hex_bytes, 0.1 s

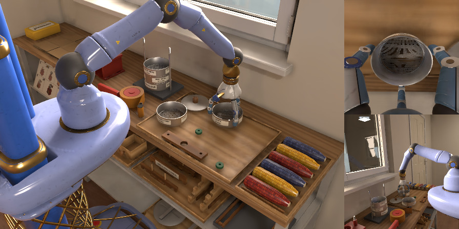R 211 808 1106, 0 100 0, -30 0 95, 122, tips 0 -69 147, 60 35 147, -60 34 148. Base. Camera 1591, -1 59 81, 100 2 0

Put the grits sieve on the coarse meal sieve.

8008008008008008004798008E47EB6F67637AE9197647B0800800800
